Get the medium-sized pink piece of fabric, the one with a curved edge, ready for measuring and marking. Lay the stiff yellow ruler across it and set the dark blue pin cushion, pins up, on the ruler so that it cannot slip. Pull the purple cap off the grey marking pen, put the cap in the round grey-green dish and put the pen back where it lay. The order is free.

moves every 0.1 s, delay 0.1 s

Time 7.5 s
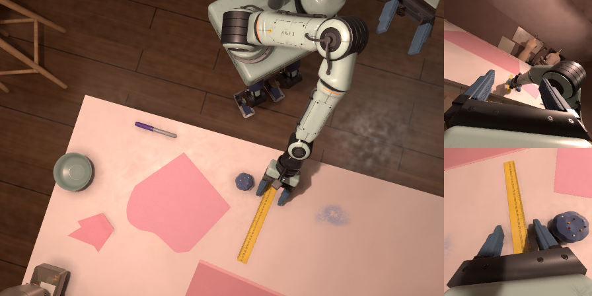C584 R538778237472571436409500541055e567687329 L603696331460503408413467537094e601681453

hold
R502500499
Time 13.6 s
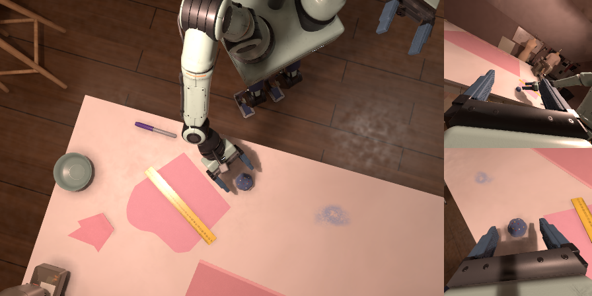C584 R514762252550568446427500432087e493666333 L603696330460503408413467536094e601681453

hold
R501500500
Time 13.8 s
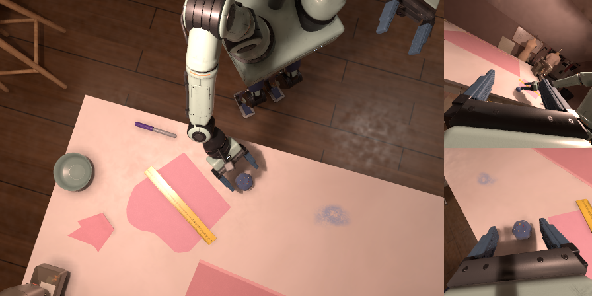C584 R517762253550567446427500432087e495666333 L603696330460503408413467536094e601681453

hold
hold
R502508496500500500505
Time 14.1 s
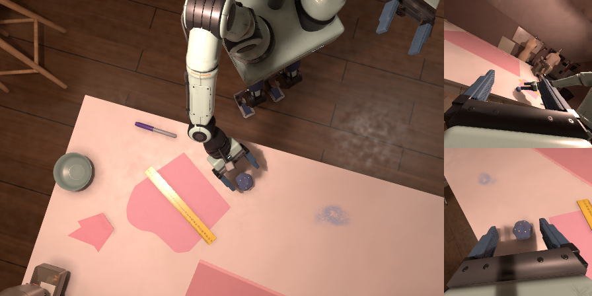C584 R517762253551567446427500432087e495666333 L603696330460503408413467537094e601681453

R504517493
R506527489500500500497e450524485
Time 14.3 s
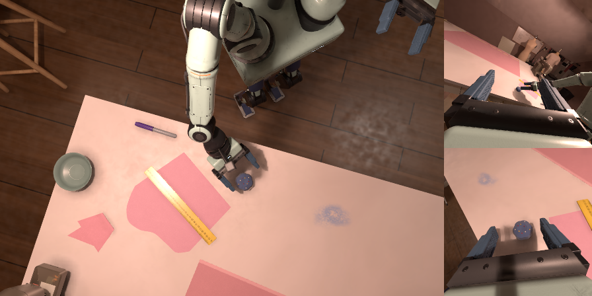C584 R517762253551567446427500432092e494666333 L603696330460503408413467537094e601681453

R506531487e442532483
R505530489
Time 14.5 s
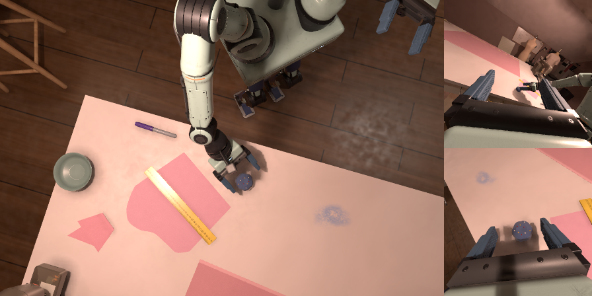C584 R518766251551567446427500432089e488669331 L603696330460503408413467537094e601681453

R504525491
R504521494
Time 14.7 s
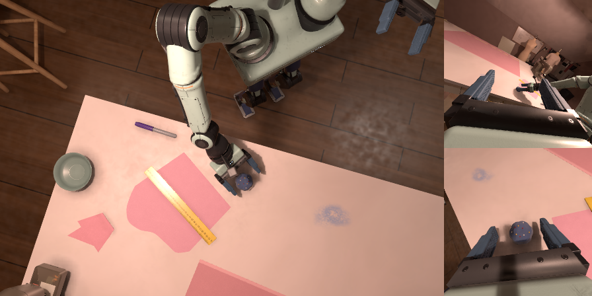C584 R519771249551567446427501432089e478674328 L603696330460503408413467537094e601681453

R504519495
R503514497
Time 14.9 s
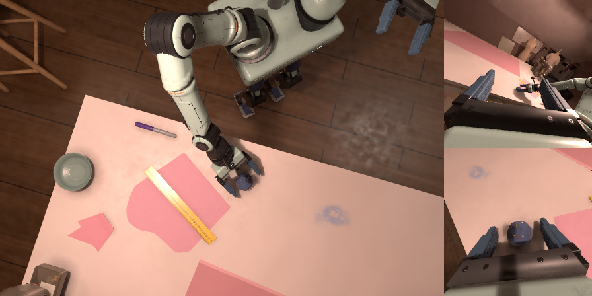C584 R520774248551567446427500432089e472679326 L603696331460503408413467537094e601681453

hold
hold
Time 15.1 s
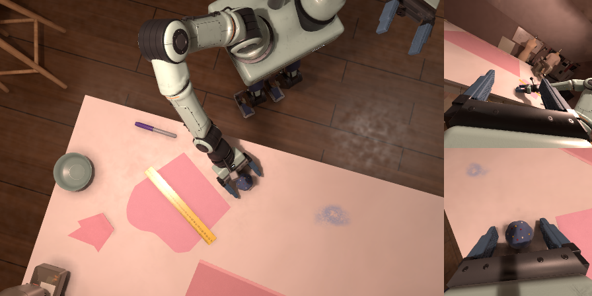C584 R521777247551567446427500432089e469682325 L603696330460503408413467537094e601681453

hold
hold
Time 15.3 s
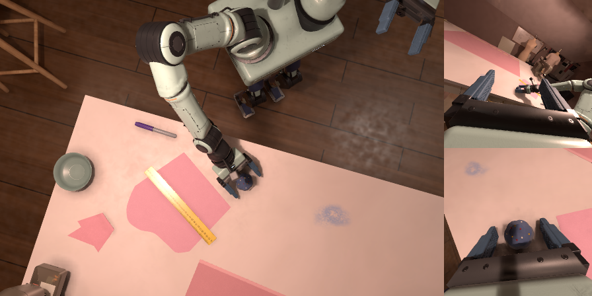C584 R520778247551567446427500432089e468683324 L603696330460503408413467537094e601681453

hold
R500500500500500500460
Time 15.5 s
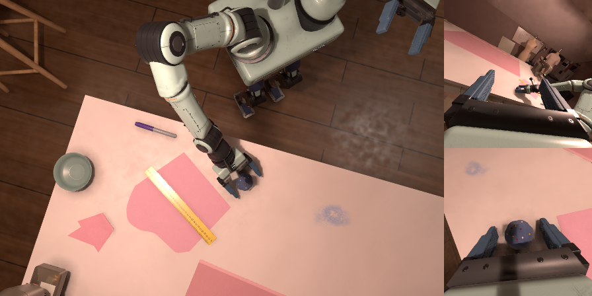C584 R521778247551567446427500432089e468683324 L603696330460503408413467537094e601681453

R500500500500500500460
R500500500500500500477
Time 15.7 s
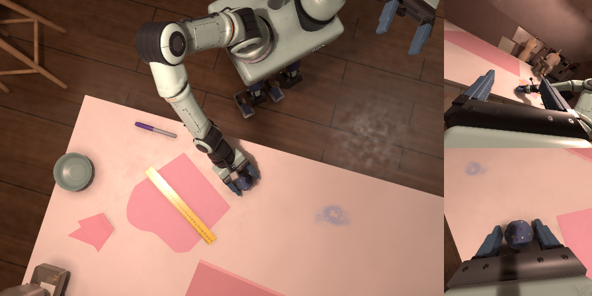C584 R521778247551567446427500432053e468683324 L603696330460503408413467537094e601681453

hold
hold
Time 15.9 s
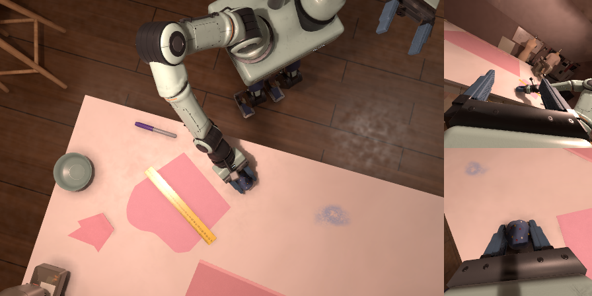C584 R521778247551567446427500432045e468683324 L603696330460503408413467537094e601681453

R500500500500500500497
hold
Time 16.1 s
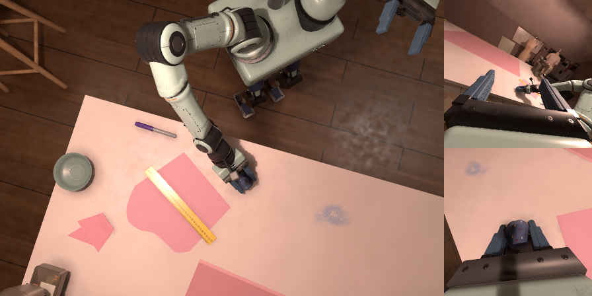C584 R521778247551567446427500432043e468683324 L603696330460503408413467537094e601681453

hold
R500498500
R500492500
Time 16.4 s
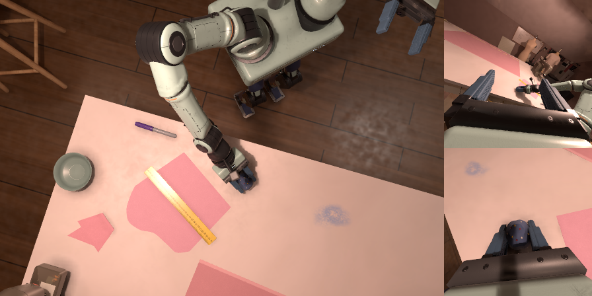C584 R521778247551567446427500432043e468683324 L603696330460503408413467537094e601681453

R500484500
R500475500500500500504
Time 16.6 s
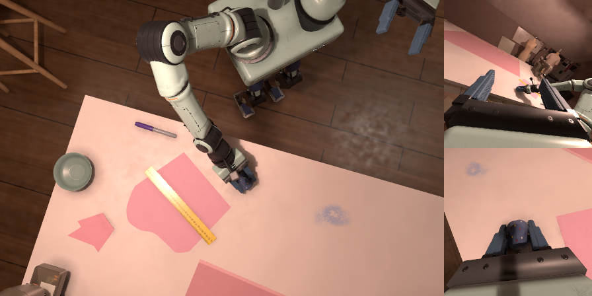C584 R521777247551567446427500432043e468682324 L603696330460503408413467537094e601681453

R500470500
R500471500500500500497
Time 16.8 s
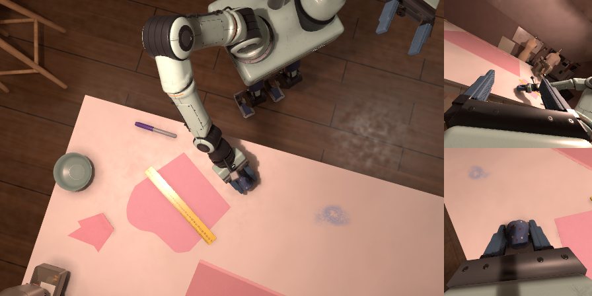C584 R521773247551567446427500432047e472679326 L603696330460503408413467537094e601681453

R500476500
R500485500
